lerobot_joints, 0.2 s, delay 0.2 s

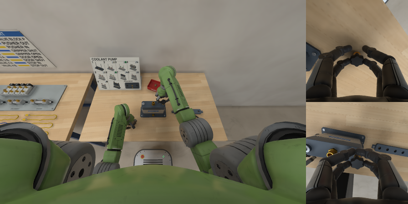R joints -17 -18 96 22 44 -124 138, 490 -75 189, 0 0 -100, 22 -98 0, 0, tips 18 -10 141, 18 4 139, -18 23 146, -18 -23 146. L joints -3 -39 50 83 141 117 95, 351 181 33, 0 0 -100, -65 76 0, 22, tips 19 19 146, 18 -19 146, -18 -22 147, -18 22 147. Torso joints 817. Base. Head 0 60. Camera 99 0 827, 50 0 -87, 0 -100 0
{"right_j1.pos": -16.6, "right_j2.pos": -18.2, "right_j3.pos": 96.3, "right_j4.pos": 21.9, "right_j5.pos": 43.5, "right_j6.pos": -124.2, "right_j7.pos": 137.5, "right_grip.pos": 0, "right_thumb_x.pos": 18.5, "right_thumb_y.pos": -9.7, "right_thumb_z.pos": 141.2, "right_index_x.pos": 18.4, "right_index_y.pos": 3.6, "right_index_z.pos": 139.1, "right_middle_x.pos": -18.4, "right_middle_y.pos": 23.0, "right_middle_z.pos": 145.9, "right_ring_x.pos": -18.4, "right_ring_y.pos": -22.6, "right_ring_z.pos": 145.5, "left_j1.pos": -3.5, "left_j2.pos": -38.6, "left_j3.pos": 50.1, "left_j4.pos": 83.5, "left_j5.pos": 141.0, "left_j6.pos": 116.8, "left_j7.pos": 94.6, "left_grip.pos": 17, "left_thumb_x.pos": 18.6, "left_thumb_y.pos": 18.7, "left_thumb_z.pos": 146.5, "left_index_x.pos": 18.4, "left_index_y.pos": -18.9, "left_index_z.pos": 146.3, "left_middle_x.pos": -18.4, "left_middle_y.pos": -22.3, "left_middle_z.pos": 146.8, "left_ring_x.pos": -18.4, "left_ring_y.pos": 22.4, "left_ring_z.pos": 146.9, "t1.pos": 816.7, "forward.pos": 0.0, "left.pos": 0.0, "turn_left.pos": 0.0, "pan.pos": -0.1, "tilt.pos": 59.9}

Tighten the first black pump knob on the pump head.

{"right_j1.pos": -16.1, "right_j2.pos": -17.8, "right_j3.pos": 96.2, "right_j4.pos": 21.5, "right_j5.pos": 43.3, "right_j6.pos": -124.5, "right_j7.pos": 156.2, "right_grip.pos": 0, "right_thumb_x.pos": 18.0, "right_thumb_y.pos": -9.1, "right_thumb_z.pos": 141.2, "right_index_x.pos": 18.4, "right_index_y.pos": 3.5, "right_index_z.pos": 139.1, "right_middle_x.pos": -18.4, "right_middle_y.pos": 0.6, "right_middle_z.pos": 137.4, "right_ring_x.pos": -18.4, "right_ring_y.pos": -1.1, "right_ring_z.pos": 137.6, "left_j1.pos": -3.4, "left_j2.pos": -38.5, "left_j3.pos": 50.1, "left_j4.pos": 83.4, "left_j5.pos": 141.0, "left_j6.pos": 116.8, "left_j7.pos": 94.5, "left_grip.pos": 17, "left_thumb_x.pos": 18.6, "left_thumb_y.pos": 18.9, "left_thumb_z.pos": 146.5, "left_index_x.pos": 18.4, "left_index_y.pos": -19.4, "left_index_z.pos": 146.5, "left_middle_x.pos": -18.4, "left_middle_y.pos": 15.5, "left_middle_z.pos": 127.1, "left_ring_x.pos": -18.4, "left_ring_y.pos": -15.5, "left_ring_z.pos": 127.1, "t1.pos": 816.7, "forward.pos": 0.1, "left.pos": -0.2, "turn_left.pos": 0.0, "pan.pos": 0.0, "tilt.pos": 59.8}
